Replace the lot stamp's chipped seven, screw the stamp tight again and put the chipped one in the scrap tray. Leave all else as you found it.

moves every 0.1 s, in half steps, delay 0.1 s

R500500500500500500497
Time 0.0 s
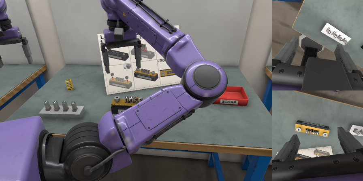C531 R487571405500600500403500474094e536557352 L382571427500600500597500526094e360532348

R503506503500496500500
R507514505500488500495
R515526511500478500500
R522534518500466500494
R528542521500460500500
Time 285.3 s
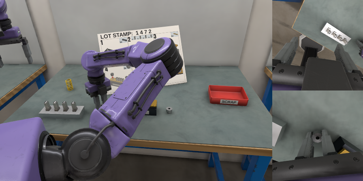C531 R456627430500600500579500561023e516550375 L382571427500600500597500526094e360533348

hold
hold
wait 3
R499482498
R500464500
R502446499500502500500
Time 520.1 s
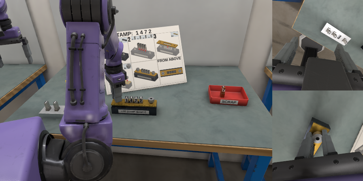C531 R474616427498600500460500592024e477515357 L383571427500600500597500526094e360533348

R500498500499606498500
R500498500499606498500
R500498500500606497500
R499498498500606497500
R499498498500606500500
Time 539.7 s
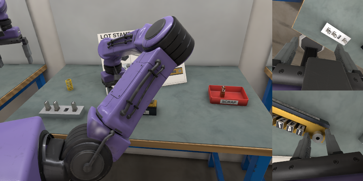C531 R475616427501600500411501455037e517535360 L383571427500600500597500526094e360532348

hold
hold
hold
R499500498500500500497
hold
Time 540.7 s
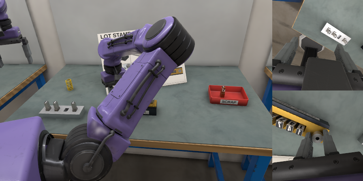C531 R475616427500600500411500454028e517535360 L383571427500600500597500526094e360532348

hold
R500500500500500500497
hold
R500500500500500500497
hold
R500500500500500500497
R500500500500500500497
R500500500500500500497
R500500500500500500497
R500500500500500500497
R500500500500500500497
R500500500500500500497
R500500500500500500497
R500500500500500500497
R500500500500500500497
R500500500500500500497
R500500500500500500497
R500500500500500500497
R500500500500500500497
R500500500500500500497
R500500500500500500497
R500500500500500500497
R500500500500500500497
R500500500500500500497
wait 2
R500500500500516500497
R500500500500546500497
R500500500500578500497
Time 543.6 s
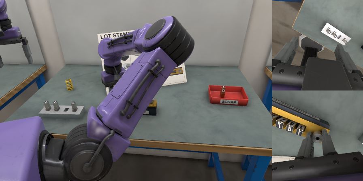C531 R475616427500600500410500457024e517535360 L383571427500600500597500526094e360532348

R500500500500596500500
R500500500500604500500
R500500500500606500500
R500500500500606500500
R500500500499606498500
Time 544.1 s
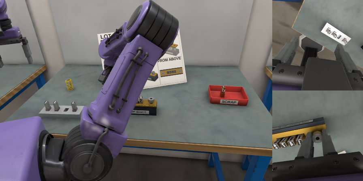C531 R475616427499600500403500523024e508527359 L383571427500600500597500526094e360532348

R500498500499606498500
R500498500499606498500
R500498500500606500500
R499498498500606500500
R499498498500606500500
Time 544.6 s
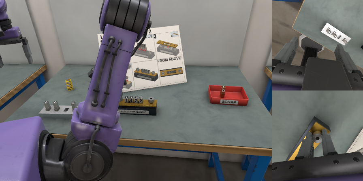C531 R475616427499600500444500583024e495519358 L383571427500600500597500526094e360532348

R499498498499606498500
R499498498499606498500
R499498498499606498500
R499498498499606498500
R499498498499606498500
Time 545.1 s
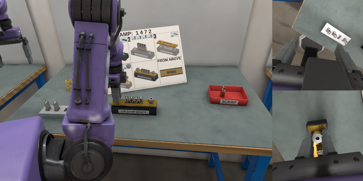C531 R474616427499600500516500599024e481515357 L383571427500600500597500526094e360532348

R499498498499606498500
R499498498500606500500
R499498498500606500500
R499498498500590500500
R499498498499560498500
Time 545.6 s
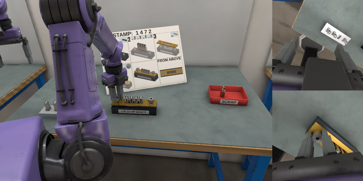C531 R474616428499600500579501562024e467515357 L383571427500600500597500526094e360532348

hold
hold
hold
hold
R499498498500498500514e462508501
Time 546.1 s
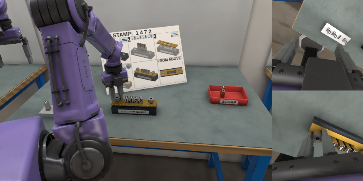C531 R475616428499600500589501545024e463516358 L383571427500600500597500526094e360532348

Re444514502
hold
hold
R501500502
hold
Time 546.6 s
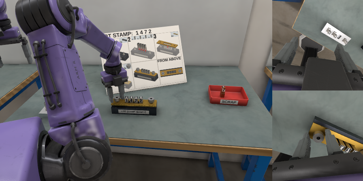C531 R474616427499600500589501546038e456517358 L382571427500600500597500526094e360533348

hold
hold
hold
hold
hold
R500500500500500500497
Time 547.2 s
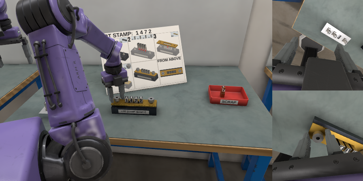C531 R474616428499600500589501546038e456517358 L382571427500600500597500526094e360533348

R500500500500500500497
R500500500500500500497
hold
R500500500500500500497
hold
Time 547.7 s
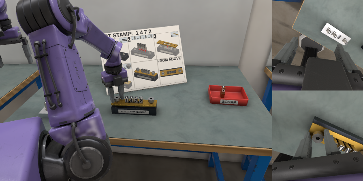C531 R474616428499600500589501546029e456517358 L383571427500600500597500526094e360533348

R500498500500500500497
hold
R500498500502500499497
hold
R499500498500500500497
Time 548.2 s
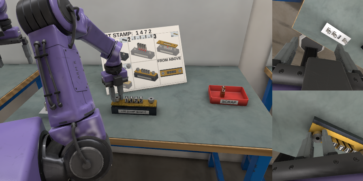C531 R474616428499600500589500546024e456517358 L383571427500600500597500526094e360533348

hold
R499500498500500500497
R499500498500500500497
R499500498500500500497
R500500500500500500497
R500500500500500500497
R500500500500500500497
R500500500500500500497
R500500500500500500497
R500500500500500500497
R500500500500500500497
R500500500500500500497
R500500500500500500497
R500500500500500500497
R500500500500500500497
R500500500500500500497
R500500500500500500497
R500500500500500500497
R500500500500500500497
R500500500500500500514
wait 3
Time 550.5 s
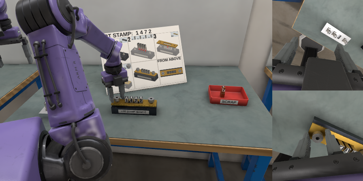C531 R475616428500600500589500546038e456517358 L383571427500600500597500526094e360533348

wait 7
R500500500500488500500
R500500500500464500500
R500500500500440500500
R500498500500426500500
R500498500500420500500
R499500498500418500500
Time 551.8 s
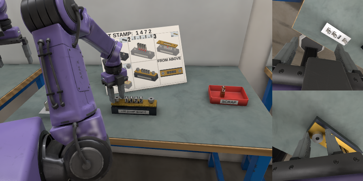C531 R475616428499600500574500568038e459517358 L382571427500600500597500526094e360533348

R499500498502418499500
R499500498503418500500
R500498500501418502500
R500500500500416500500
R500500500500416500500
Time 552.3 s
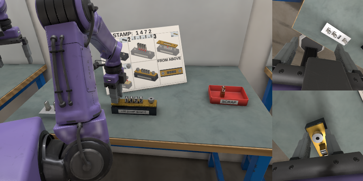C531 R474616427499600501525499597038e467515357 L382571427500600500597500526094e360533348

R500500500500418500500
R500500500500418500500
R500500500500418500500
R500500500502418499500
R500500500502418499500
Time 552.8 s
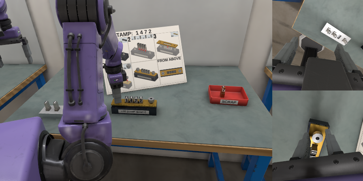C531 R474616427499600500467499594038e476515357 L382571427500600500597500526094e360533348

R500498500502418499500
R500500500500418500500
R500500500500418500500
R500500500500418500500
R499500498500418500500
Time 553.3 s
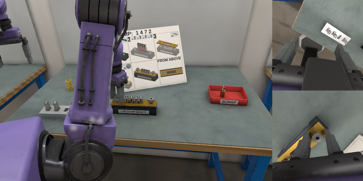C531 R475616427499600500420499561038e485516357 L382571427500600500597500526094e360533348

R499498498500418500500
R499498498500418500500
R500500500502418499500
R500500500502418499500
R500500500500418500500
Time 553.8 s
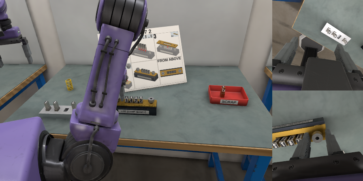C531 R475616427499600500400499507038e494519357 L382571427500600500597500526094e360533348

R500500500500418500500
R500500500500430500500
R500500500500454500500
hold
hold
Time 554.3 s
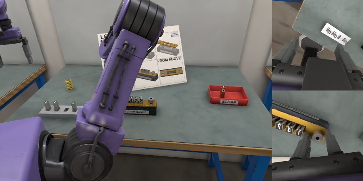C531 R475616427499600500409499459038e502523358 L383571427500600500597500526094e360533348

hold
hold
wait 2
R500500500500500500497
R500500500500500500497
R500500500500500500497
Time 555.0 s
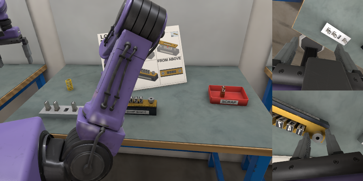C531 R475616427499600500411499454035e502523358 L383571427500600500597500526094e360533348

hold
R500500500500500500497
hold
R500500500500500500497
hold
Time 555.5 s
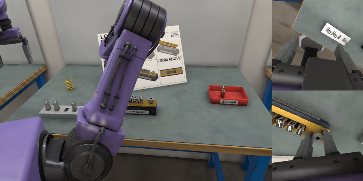C531 R475616427499600500411499454029e502523358 L383571427500600500597500526094e360533348

R500500500500500500497
hold
R500498500500500500497
hold
R500498500500500500497
R500498500500500500497
R500498500500500500497
R500498500500500500497
R500498500500500500497
R500498500500500500497
R500498500500500500497
R500498500500500500497
R500498500500500500497
R500498500500500500497
R500498500500500500497
R500498500500500500497
R500498500500500500497
R500498500500500500497
R500498500500500500497
R500498500500500500497
R500498500500500500497
R500498500500500500497
R500498500500500500497
R500498500500500500497
R500498500500500500497
R500498500500502500497
R500498500500512500497
R500498500500524500500
